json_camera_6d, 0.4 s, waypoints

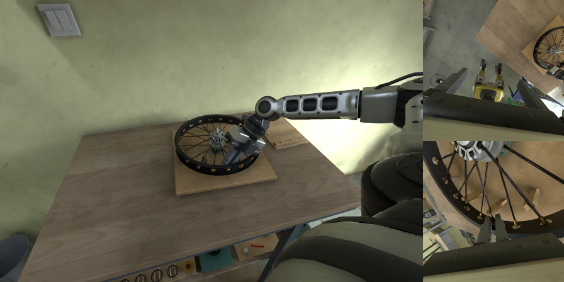R 51 70 591, -52 76 39, 80 28 53, 9. L -265 -106 124, 0 78 63, 77 -40 49, 110. Base. Head -39 39. Camera 506, 0 -78 -63
{"right": {"position": [0.051, 0.070, 0.591], "rotation": [-0.297, -0.589, 0.751, 0.801, 0.275, 0.532], "gripper": 0.009}, "left": {"position": [-0.265, -0.106, 0.124], "rotation": [-0.635, -0.486, 0.600, 0.773, -0.401, 0.493], "gripper": 0.110}, "base": [0.000, 0.000, 0.000], "head": [-0.686, 0.681]}

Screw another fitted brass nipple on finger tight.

{"right": {"position": [0.047, 0.073, 0.592], "rotation": [-0.195, -0.577, 0.793, 0.980, -0.148, 0.133], "gripper": 0.019}, "left": {"position": [-0.266, -0.106, 0.124], "rotation": [-0.635, -0.486, 0.600, 0.773, -0.401, 0.493], "gripper": 0.110}, "base": [0.000, 0.000, 0.000], "head": [-0.684, 0.680]}
